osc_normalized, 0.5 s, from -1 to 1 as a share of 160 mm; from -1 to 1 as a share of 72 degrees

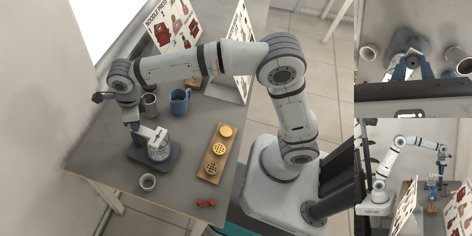R 594 163 154, 0 0 -100, 52 -86 0, 27. Base. Camera 312 505 794, 21 -54 -82, -93 -37 1

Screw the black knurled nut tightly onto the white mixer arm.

[0.001, 0.000, 0.003, 0.000, 0.000, 0.000, 0.31, 0.000, 0.000, 0.000]
